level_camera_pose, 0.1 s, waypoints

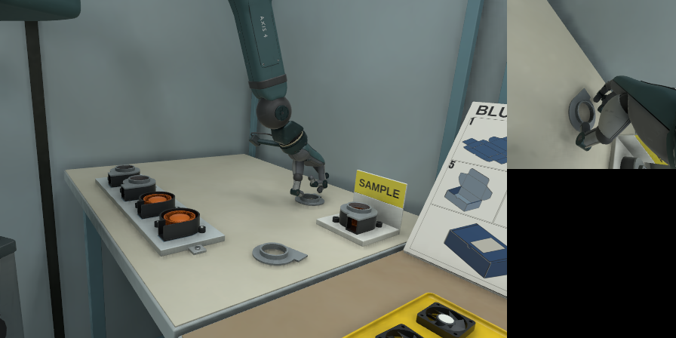R 154 270 837, 12 98 -12, 79 -2 61, 32, tips 16 15 109, 15 80 110, 6 44 74. Base. Camera 286, 1 24 97, 100 -5 0
R538567459512598488579498561032t500500500i500500500m500500500 B500500500

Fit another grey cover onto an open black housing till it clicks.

R539568460512599488580498561034t499498502i500502502
